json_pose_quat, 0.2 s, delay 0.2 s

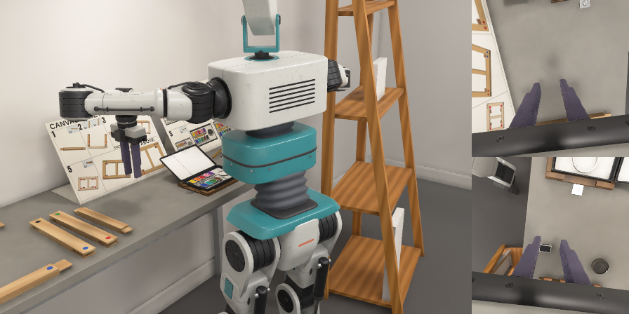R 389 -233 80, 0 0 -100, 96 28 0, 38. L 399 301 107, 0 0 -100, -97 -25 0, 38. Base. Camera -1095 903 745, 77 -53 -35, -58 -82 -4
{"right": {"position": [0.389, -0.233, 0.080], "rotation": [0.002, -0.602, -0.799, 0.000], "gripper": 0.038}, "left": {"position": [0.399, 0.301, 0.107], "rotation": [0.000, -0.791, 0.612, -0.002], "gripper": 0.038}, "base": [0.000, 0.000, 0.000]}

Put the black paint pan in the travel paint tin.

{"right": {"position": [0.397, -0.270, 0.052], "rotation": [0.001, -0.602, -0.798, 0.002]}, "left": {"rotation": [0.001, -0.791, 0.612, -0.001]}}
